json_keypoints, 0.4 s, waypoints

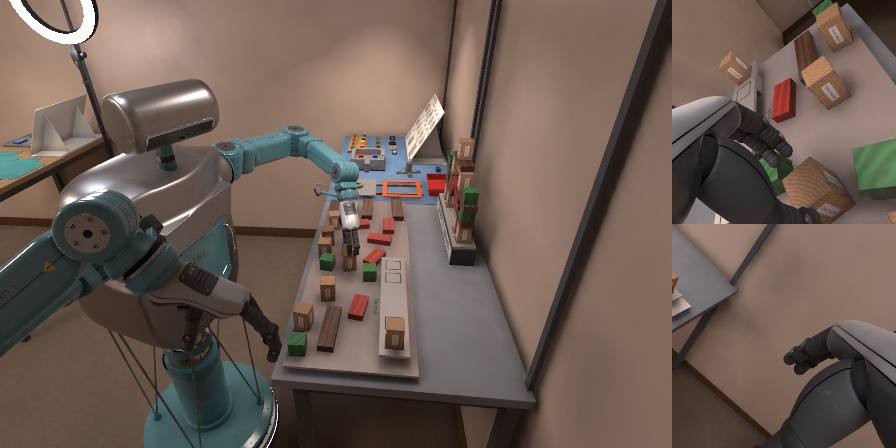R 453 -371 332, 0 0 -100, 98 20 0, 96, tips 15 -12 123, 21 106 124, 4 106 125. L 453 258 81, 0 0 -100, -47 88 0, 54, tips 15 -13 124, 21 -81 125, 4 -82 125. Base. Camera 698 -674 729, -25 82 -51, 96 28 -3
{"right": {"points": [452.6, -371.4, 452.4, 396.3, -383.0, 332.2, 510.0, -360.0, 332.7], "thumb": [15.0, -11.9, 123.1], "index": [21.2, 105.6, 124.3], "middle": [4.1, 106.2, 125.3]}, "left": {"points": [452.6, 257.2, 200.9, 435.5, 290.0, 81.0, 470.1, 225.2, 80.8], "thumb": [14.8, -12.8, 124.2], "index": [21.0, -81.0, 125.3], "middle": [3.9, -81.5, 125.4]}, "base": [0.0, 0.0, 0.000]}

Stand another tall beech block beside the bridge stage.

{"right": {"points": [452.8, -371.2, 452.5, 396.5, -382.8, 332.2, 510.2, -359.8, 332.8]}, "left": {"points": [452.8, 257.5, 174.0, 435.8, 290.2, 54.1, 470.3, 225.4, 54.0], "thumb": [14.9, -12.9, 124.2], "index": [21.0, -81.5, 125.2], "middle": [4.0, -81.6, 125.3]}, "base": [0.0, 0.1, 0.000]}
